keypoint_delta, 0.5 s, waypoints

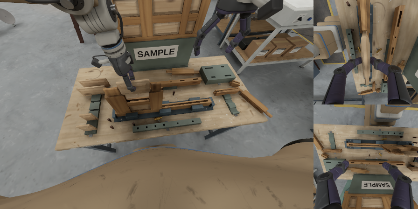R 173 198 296, 0 100 2, -99 0 -13, 84, tips 0 -50 146, 0 50 147. L -94 334 272, 14 99 1, -13 1 99, 13, tips 0 16 145, 0 -14 146. Base. Camera 609, 0 88 48, 100 0 0

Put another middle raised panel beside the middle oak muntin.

R500500500501500500501500500t500500500i500500500 L499526500502500487499501512t500475487i500536478 B500500500
